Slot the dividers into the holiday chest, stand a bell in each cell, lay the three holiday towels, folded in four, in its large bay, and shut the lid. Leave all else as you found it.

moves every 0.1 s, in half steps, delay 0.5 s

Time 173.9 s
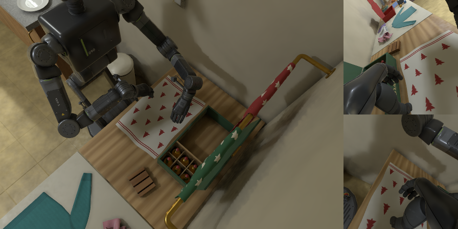C565 R481788409498600499574502567055t515514624i521585626m504583625r488583622l472585609e401756351 L529789382500600500553500585057t515490625i521418625m504418625r487418622l472416609e512752470

R503550514t500502500i500498500m500499500 L499548498t500493499i500504499m500502499
R499536507499498498500t500498500i500499500 L499534498t500499500i501500500m500501500
R498518501 L498518501m499500500
R498504501 Li500498500m500499500
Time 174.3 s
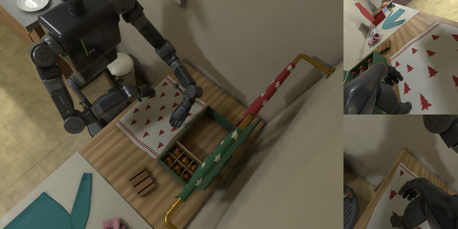C565 R483806417498600499567502574052t515514624i521581626m504580625r488580622l472582610e403760358 L529805382500600500563500578052t515487625i521421626m504420625r487420622l472418609e510753465

L498498501
hold
hold
hold
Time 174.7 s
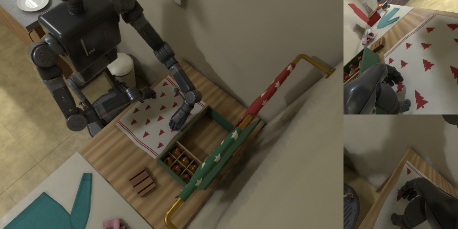C565 R484814419499600499565502576049t515516624i521579625m504579625r488580622l472582610e403762361 L529813381500600500565500576048t515485625i521421625m504421625r487420622l472418609e508753462

hold
L496496497
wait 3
R497500499
R497502499 L498500501
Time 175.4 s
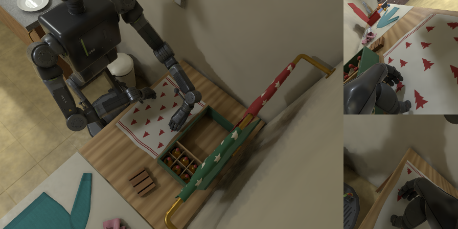C565 R484814419499600499565501576050t515515624i521579625m504579625r488580622l472582610e403762361 L529813381500600500565500576050t515486625i521421625m504421625r487420622l472418609e508753462

R498504501 L498504501
R498504501 L498504501
R498504501 L498504501
R498504501 L498504501
R498504501 L497504499
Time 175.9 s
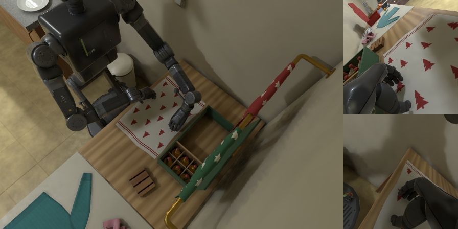C565 R484814419499600499565501576050t515515624i521579625m504579625r488580622l472582610e403762361 L529813381500600500565500576050t515486625i521421625m504421625r487420622l472418609e508753462

R498504501 L497502499
R498504501 L499502498
R498504501 L500504500
R497506499 L498504501
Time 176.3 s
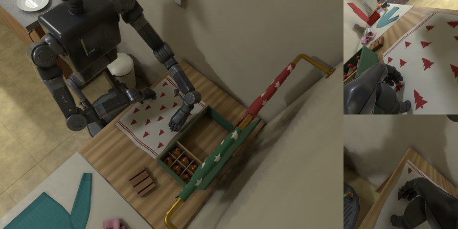C565 R484816419499600499565501576050t515515624i521579625m504579625r488580622l472582610e403762361 L529815381500600500565500576050t515486625i521421625m504421625r487420622l472418609e508753461

Rm500501500 L498504501
hold
R497504499 L499506503
Rt500501500i500499500m499500500r500495500l500496500 L499504503t500499499r500505500l500504500
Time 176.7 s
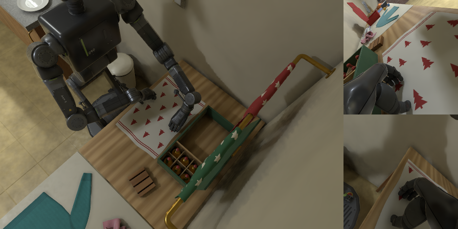C565 R484817419499600499565501576050t515514624i521579625m504579625r488580622l472582610e403763361 L529816381500600500565500576050t515486625i521421625m504421625r487420622l472418609e507753460

Rt501514498i500493499m500496499r500493500l500493500 Lt500486498i500507500m500503500r500506500l500506500
Rt502528494i500486498m500492498 Lt502472494i500514498m500507499
Rt503536490i500481497m500490498r500496500 Lt503464490i500519497m500510498r500503500l500503500
Rt503528490i500483496m500490498r500495500l500495500 L499504503t503472490i500518496m500511498r500505500l500505500
R498502501t498482505i500507502m500502502r500501500l500501500 Lt498518505i500494502m500499502r500501500l500501500
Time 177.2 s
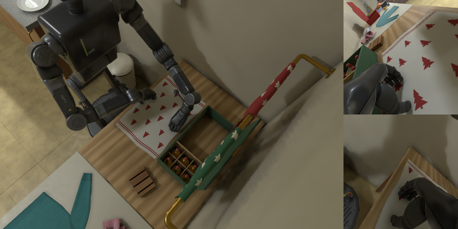C565 R484817419499600499565501576050t515514624i521579625m504579625r488580622l472582610e403763361 L529816380501600500565499576051t515486625i521421625m504421625r487420622l472418609e507753460

R498502501t497479508i500508503m500504502r500498500l500498500 L499502503t497522508i500492503r500502500l500502500
Rt498475507i500511503m500504502r499500500l501500500 Lt497524507i500489503m500496503
R497506499t499489502i500509502m500502502 Lt499510502i500492502
Rt500491501m500500501 Lt500508501i500492501
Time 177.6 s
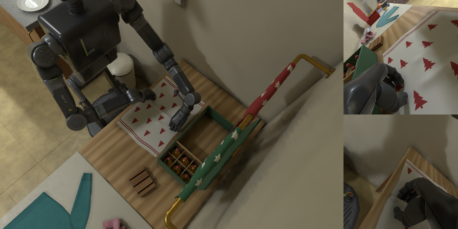C565 R484817419499600499565501576008t517544618i521563623m504570623r488573622l472575610e403763361 L529816381500600500565500576009t517456618i521435623m504429623r487426622l472424609e507753460

R496506497t500498501i500502501r500497500l500497500 Lt500501501i500497501r500504500l500505500
R496506497t501509498i500495499m500498499r500495500l500494500 Lt501492499i500503500m500501500r500506500l500506500
R496504497t502522494i500489497m500495498 L498504501t501482496i500509498m500504499
Rt503532488i500483495m500491497 Lt502474491i500514496m500507498
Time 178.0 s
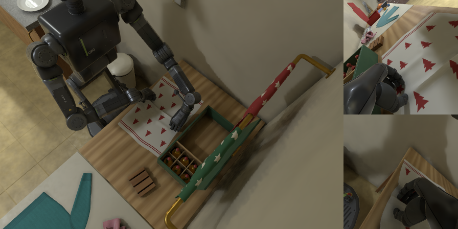C565 R484817419500600499565501576028t515527623i521568625m504572625r487571622l472573610e403763361 L529816381500600500565500576026t515472623i521433625m504430625r487428622l472426609e507753460

Rt503527489i500485496m500492498r500498500 Lt503473488i500516495m500509497r500503500l500503500
Rt502516493i500490497m500493499r500497500l500498500 Lt502483492i500510497r500503500
R498502501t501511496r500496500l500497500 Lt501491497i500507499m500504500r500503500l500504500
Rt501506498i499492498m500498500r500496500l500496500 L496502502t500496499i499505499m500500501r500503500
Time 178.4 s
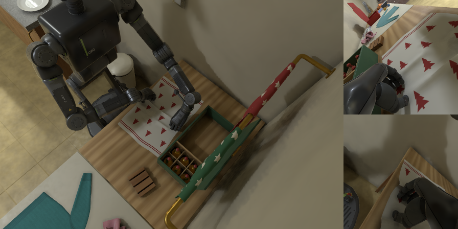C565 R484817419500600499565501576026t515528623i521568625m504571625r487568622l473569610e403763361 L529816381500600500565500576024t516471624i521432625m504430625r488433622l472431609e507753460

Rt500501501i499495500m500500501r500496500l500496500 Lt500500501i499503500r500503500l501503500
Rt499497502i500497500 L499504503t499503502i500502500m500499501r500504500l501503500
Ri500497500r500497500l500497500 Lt499504502
Rt500497502 Li500501501l500502500
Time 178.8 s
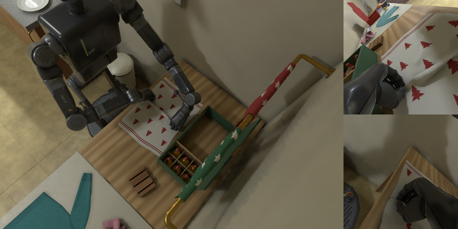C565 R484817419499600499565501576000t517547618i521560623m504562623r487564622l473567610e403763361 L529816381500600500565500576000t517454619i521440623m504439622r488437622l472435609e507753460

Rt501506498i500494498m500498499 L499504503t501494498i500505499m500502500
Rt502517492i500489496m500495498r500499500l500499500 Lt502482492i499510497m500505499
Rt503522489i499487495m500493498 Lt503477489i499513495m500507498r500501500l500501500
Ri499486495 Lt503477488i499514495m500506498
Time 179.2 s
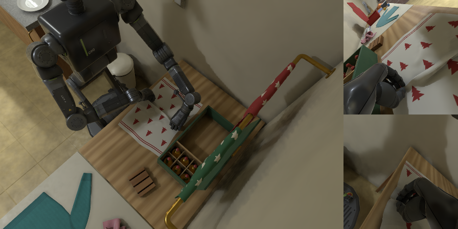C565 R484817419500600499565501576000t516545620i521559624m504562624r487560622l473562610e403763361 L529816381500600500565500576001t516456621i521441624m504439624r488441622l473438609e507753460

Rt503522489r500499500l500499500 Lt503477488m500505498r500502500l500502500
Rt504522488i500484494m501495498r500498500l500498500 Lt504476487i500516494r500502500l500502500
Rt504523488m501494498 Lm500505499l500502500
Rr500498500l500498500 Lr500502500
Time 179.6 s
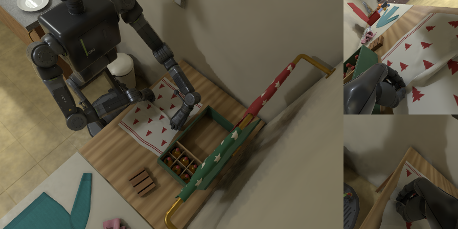C565 R484817419500600499565501576000t516545621i521558624m504559623r487558622l472560610e403763361 L529816381500600500565500576000t516456621i520442624m504442623r488442622l473440609e507753460

Ri498484494 L497504504i498517493l500501500
R496504500t503523488i498483494m500494498r500498500l500498500 L497504504502502499500t503475487m501505497l500502500
Lr500501500
Rm500494498 Li500518493m501505498
Rt504524487i498483493m500493498r500499500l500499500 L500504500m500505498
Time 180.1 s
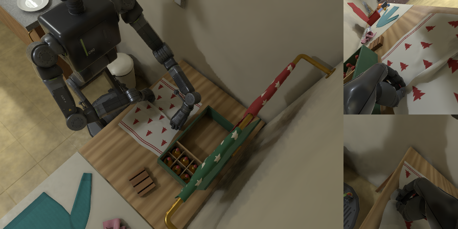C565 R484817419500600499565501576000t516546621i522557624m504558623r487556622l472558610e403763361 L529816380500600500565500576000t516455621i522442624m504444623r488444622l472442609e507753460

hold
Ri497483493r500499500l500499500 L498504501
Rt504524487i497482493m501493497r500499500 Lr500501500
R496502500l500499500 L498502501
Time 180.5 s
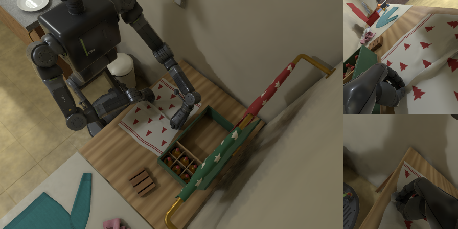C565 R484817419500600499565501576000t515547621i523557625m504557624r487554622l472556610e403763361 L529816381500600500565500576000t515455621i519441625m505444623r488446622l472444609e507753460

R497492499r500499500 L498490501
R497476499t504525486r500498500l500498500 L496472502
R498454501 L498452501i499519493m500506498
R498442501m500492497 L498442501
R498438501501500502500 L500438500t504475486l500501500
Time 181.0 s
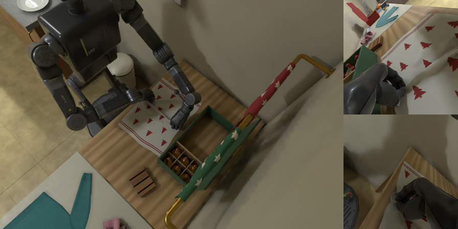C565 R484817419500600499565501576000t516547621i524555625m504556624r487553622l472555610e403763361 L529816381500600500565500576000t516455621i520441625m504444624r488447622l472445609e508753460

R498438501 L501438502t504474486i501520492m501506497r500501500
R498438501i494483492 L501438502
R498438501 L499438503
R496440502 L498438501l500501500
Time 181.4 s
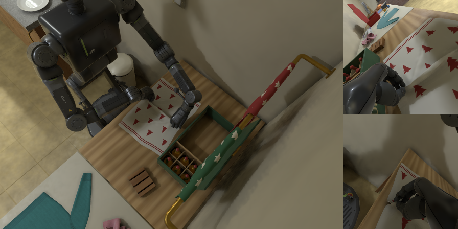C565 R484809419499600499565501576000t516548621i526555625m504556624r487551622l472553610e404761359 L529808381501600500565499576000t515455622i519442625m504445624r488447622l472445609e509752463

R496440502t506524487i500481492 L498438501m500507497
R496440500 L497438499
R497438499 L499438498
R496442500 L499440498
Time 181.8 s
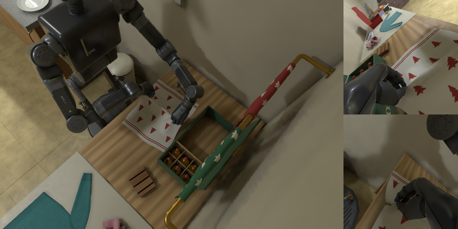C565 R484797419498600499565502576000t513549621i520556625m503555624r487551622l472553610e407758357 L530796381501600500565499576000t516453621i523442626m504445624r488448622l472446609e512751465

R496442500 L499438498
R496440502 L497438499
R497438504 L499440503
R502440504 L503440505
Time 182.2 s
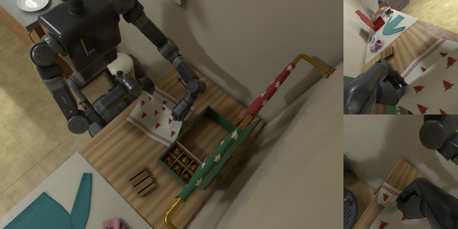C565 R484784419498600499565501576000t513549621i519556626m503556625r487551622l472553610e410755354 L530783381501600500565499576000t516453621i523442626m504445624r488448622l472446609e514748465

R505440509 L506442506
R509444513 L509444509
R511446517499500503500 L511446512
R516452521 L514450517r500501500
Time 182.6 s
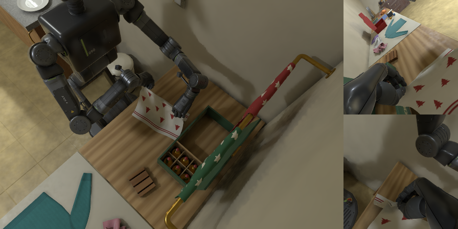C565 R483772419498600499565502576000t513549621i519556626m503556625r487551622l472553610e415751353 L530771381500600500565499576000t516453621i524442626m504445624r488448622l472446609e517744464

R522456527 L518454524
R526464531 L523462529
R529468537 L524470532
R530478543 L527480537
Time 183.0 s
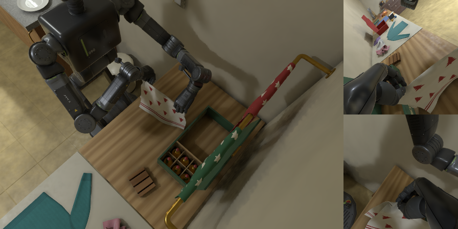C565 R486760421498600499565502576000t513549621i519556626m503556625r487551622l472553610e423746353 L532759383500600500565499576000t516453621i524442626m504445624r488448622l472446609e520740464

R531486545e539476526 L531486540
R528492544e535466515 L531490540
R525494537e532462508 L526492536e515484531
R520496528e525468504 L519496526e514484529
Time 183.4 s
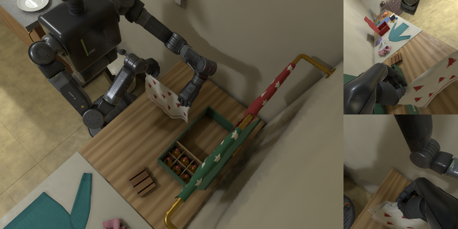C565 R491753427497600499565503576000t513549621i519556626m503556625r487551622l472553610e433742358 L537751389500600500565500576000t516453621i524442626m504445624r488449622l472446609e523736466

R514498517e517478502 L514496517e512486521
R505498509e507488501 Le506492511
L499498503
hold
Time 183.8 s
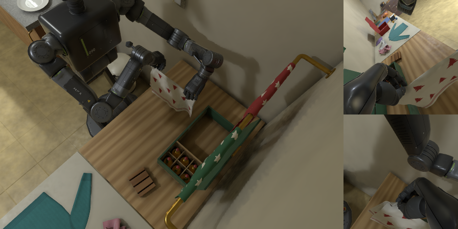C565 R498751436497600499565503576000t513549621i519556626m503556625r487551622l472553610e442735363 L543750397500600500565500576000t516453621i524442626m504445624r488449622l472446609e526734472

L497498499
hold
hold
hold
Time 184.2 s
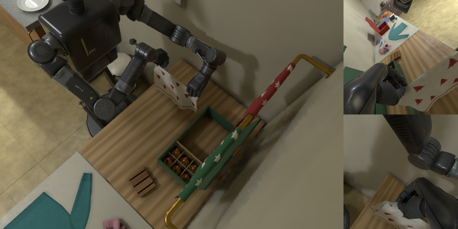C565 R501751438497600499565503576000t513549621i519556626m503556625r487551622l472553610e444732363 L546749399500600500565500576000t516453621i524442626m504445624r488449622l472446609e528732475

hold
hold
hold
hold
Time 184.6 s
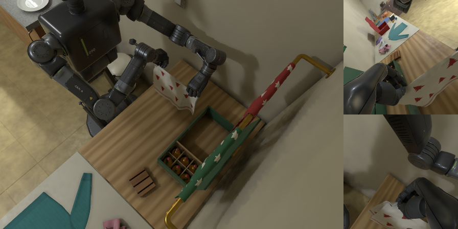C565 R501751438497600499565503576000t513549621i519556626m503556625r487551622l472553610e444732363 L546750399500600500565499576000t516453621i524442626m504445624r488449622l472446609e528732475

hold
hold
hold
hold
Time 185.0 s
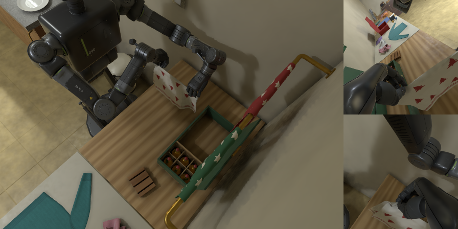C565 R501751438497600499565503576000t513549621i519556626m503556625r487551622l472553610e444732363 L546750399500600500565499576000t516453621i524442626m504445624r488449622l472446609e528732475

hold
hold
hold
hold
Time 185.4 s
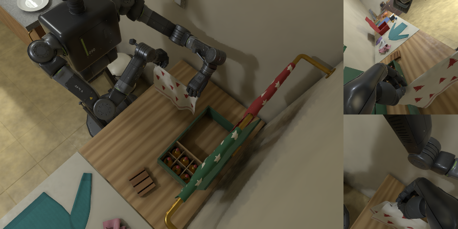C565 R501751438497600499565503576000t513549621i519556626m503556625r487551622l472553610e444732363 L546750399500600500565500576000t516453621i524442626m504445624r488449622l472446609e528732475

hold
hold
hold
hold
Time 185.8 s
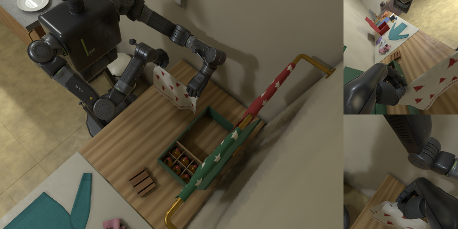C565 R501751438497600499565503576000t513549621i519556626m503556625r487551622l472553610e444732363 L546750399500600500565500576000t516453621i524442626m504445624r488449622l472446609e528732475

hold
hold
hold
hold
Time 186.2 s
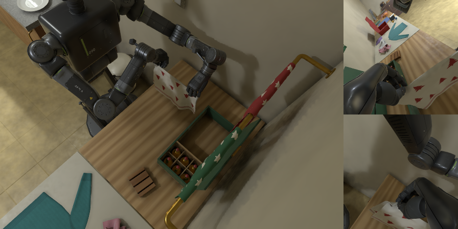C565 R501751438497600499565503576000t513549621i519556626m503556625r487551622l472553610e444732363 L546750399500600500565500576000t516453621i524442626m504445624r488449622l472446609e528732475

hold
hold
R495510498501500497500e496494489 L495510498
R491524496e492490477 L491526496500498500500
R483532486e481502474 L482536487
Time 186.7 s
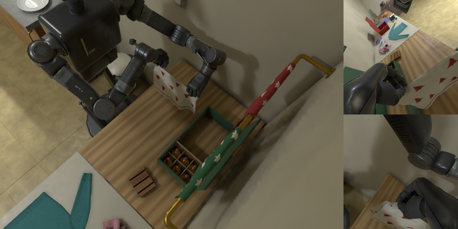C565 R501751438497600499565503576000t513549621i519556626m503556625r487551622l472553610e444732363 L546750399500600500565499576000t516453621i524442626m504445624r488449622l472446609e528732475

R477532478501500497500e472516474 L477538478
R471532472 L470536471
R468530470 L467536468
R466530466 L467532465
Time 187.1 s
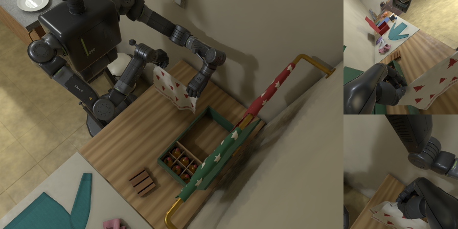C565 R500754438498600499565502576000t513549621i519556626m503556625r487551622l472553610e443731360 L545752399500600500565500576000t516453621i524442626m504445624r488449622l472446609e527733475

R466532464 L466532464
R466534464 L465532462
R466534464 L467532461
R467534465e448526480 L469532464
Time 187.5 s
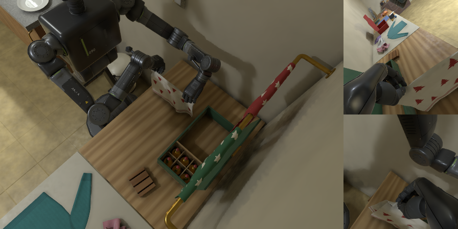C565 R495761433499600499565501576000t513549621i519556626m503556625r487551622l472553610e436735355 L540760394500600501565500576000t516453621i524442626m504445624r488449622l472446609e524738473

R467536465e447528483 L469534464
R467536465 L470534466
R467538465 L469536464
R468538467 L472536465
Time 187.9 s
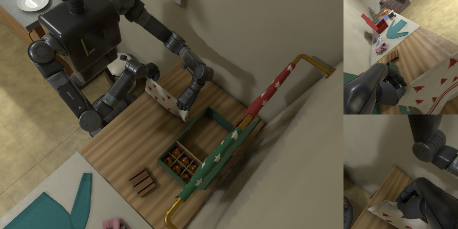C565 R489768425499600499565501576000t513549621i519556626m503556625r487551622l472553610e426739349 L533768386500600501565499576000t516453621i524442626m504445624r488449622l472446609e521741469

R469540469 L472536465
R472540470 L471536468
R474540469 L473538471
R471540468 L473540471
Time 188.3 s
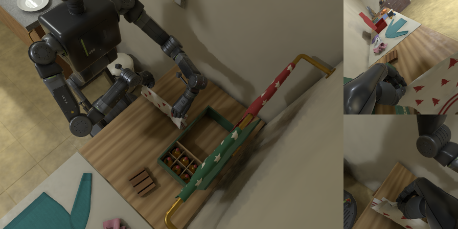C565 R482776418499600499565501576000t513549621i519556626m503556625r487551622l472553610e415743345 L527776379500600501565499576000t516453621i524442626m504445624r488449622l472446609e517744464

R471542468 L474540469
R470542471 L474540469
R473542471 L476540468
R471542472 L474542469
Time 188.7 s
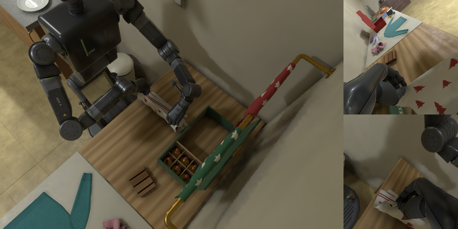C565 R476785411499600500565501576000t513549621i519556626m503556625r487552622l472553610e405745341 L521784372500600501565499576000t516453621i524442626m504445624r488449622l472446609e513747459

R471542472 L472542470
R471542472 L472544470
R476542472 L473544471
R476546472 L474544473
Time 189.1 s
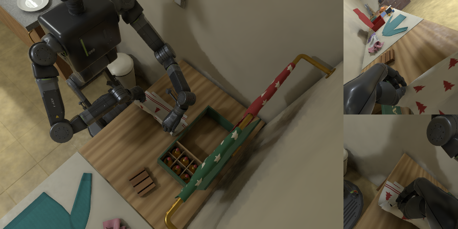C565 R471794405499600500565501576000t513549621i519556626m503556625r487552622l472553610e395746339 L516793365500600501565499576000t516453621i524442626m504445624r488449622l472446609e508748454

R476546472 L475542475
R477542474 L478540476
R481536478 L481534478
R487528484 L485524485e493486474
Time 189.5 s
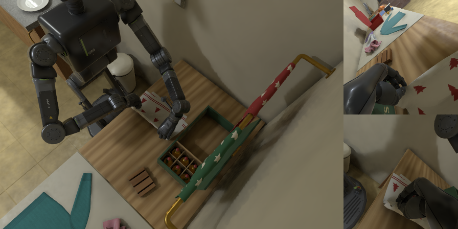C565 R465803398499600500565501576000t513549621i519556626m503556625r487552622l472553610e386745338 L510803359500600501565499576000t516453621i524442626m504445624r488449622l472446609e503749447

R492518489 L490516490e499486482
R496508497
L498502501
hold
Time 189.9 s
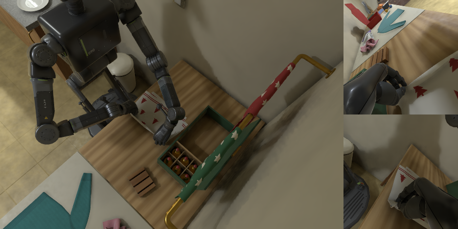C565 R461812393499600500565501576000t513549621i519556626m503556625r487552622l472553610e381745338 L505812353500600501565499576000t516453621i524442626m504445624r488449622l472446609e498748441

hold
hold
hold
L501498502
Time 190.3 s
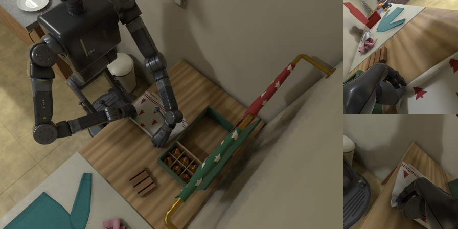C565 R459815391499600500565501576000t513549621i519556626m503556625r487551622l472553610e379745338 L504814352500600501565499576000t516453621i524442626m504445624r488449622l472446609e498746439

L502498504
L502498504
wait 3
Rt506520489i501482493m502493497 Lt502479489i496518493m501506498r500499500l500499500
Rt504506496i501492496m501498498r500504500l500505500 Lt501493496i497509496m501501499r500495500l500495500
Rt502489502i500502499m501504500r501508500l500509500 Lt499509502i498500499m500495501r500492499l500493500
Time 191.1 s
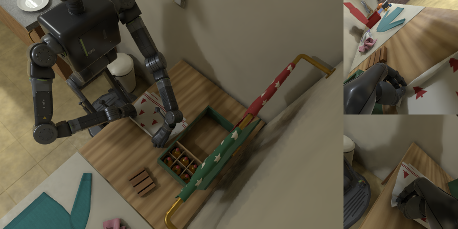C565 R459815391499600500565501576000t513549621i519556626m503556625r487551622l472553610e379745338 L504814352500600501565499576000t516453621i524442626m504445624r488449622l472446609e498746439

Rt500483503i497506499m500505500r501510500 Lt499515503i500497499m500493501r500490500
Rt502481504i498506500m500505500l500506500 Lt499516503i500496500m500494501l500493500
Rr500504500l501504500
Rt500497501i500502501 Lt500503500i500499500m500499500
Ri501500500
